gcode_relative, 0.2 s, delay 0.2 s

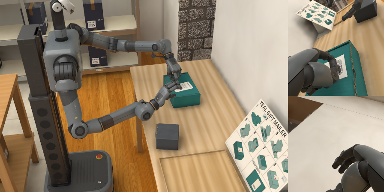R 630 -167 971, 87 44 -23, 26 0 97, 49, tips 16 14 124, 27 80 125, 6 80 125, -16 80 121. L 661 43 898, 2 -6 -100, -45 89 -6, 0, tips 35 -77 94, 29 -109 121, 6 -40 65, -13 -38 59. Base. Camera 301 -1681 2021, 8 81 -57, 99 -12 -3

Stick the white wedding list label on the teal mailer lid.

T1 G91 G1 X0.0 Y0.0 Z0.0 A0.0 B0.0 C0.0 S49.7
T2 G91 G1 X-0.5 Y-0.1 Z-4.9
